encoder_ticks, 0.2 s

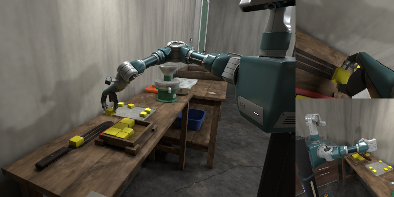R joints 111 53 -121 97 -118 70 -91, 617 -300 98, 1 0 -100, 80 -60 1, 40, tips 15 18 124, 24 72 125, 7 73 125, -10 41 61, -22 40 55. Torso joints 603. Base. Camera 479 551 418, -6 -95 -30, -100 6 0
3311,2653,675,3155,700,2841,1009,40,15,18,124,24,72,125,7,73,125,-10,41,61,-22,40,55,603,0,0,2048

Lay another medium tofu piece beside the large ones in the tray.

3341,2676,677,3286,693,2890,1053,25,16,23,124,24,69,125,6,71,124,-10,41,61,-21,40,55,604,0,0,2048
